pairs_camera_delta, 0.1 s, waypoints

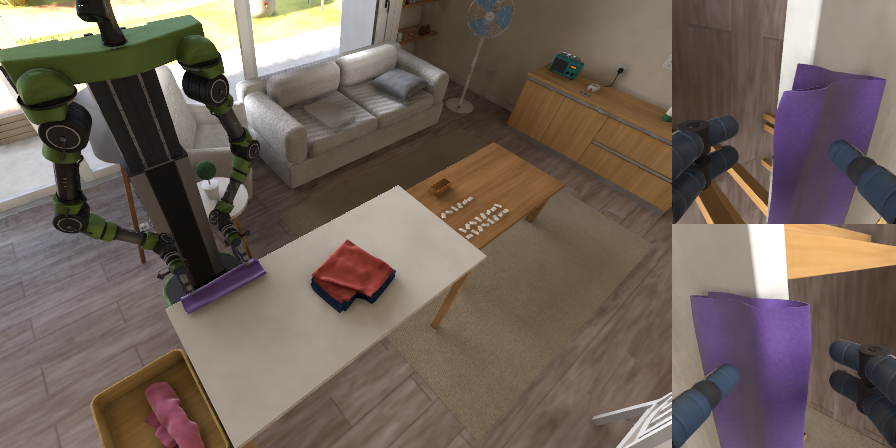R -621 287 1521, 38 90 22, -50 0 87, 61, tips 0 -40 146, 12 39 146, -12 39 146. L -417 173 1632, 38 90 22, 49 1 -87, 61, tips 0 40 146, 12 -39 147, -12 -39 147. Base. Camera 2140, 5 -66 -75

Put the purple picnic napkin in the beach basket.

R: position x=+1 y=+3 z=-1 rotation rx=-1.6 ry=+0.9 rz=-0.9 grip=+1 thumb thumb_x=+0 thumb_y=+0 thumb_z=+0 index index_x=+0 index_y=+0 index_z=+0 middle middle_x=+0 middle_y=+0 middle_z=+0 | L: position x=+4 y=+3 z=-3 rotation rx=+0.5 ry=-0.4 rz=+0.0 grip=+1 thumb thumb_x=+0 thumb_y=+0 thumb_z=+0 index index_x=+0 index_y=-1 index_z=+0 middle middle_x=+0 middle_y=+0 middle_z=+0 | base forward=+0 left=+0 turn_left=+0.0
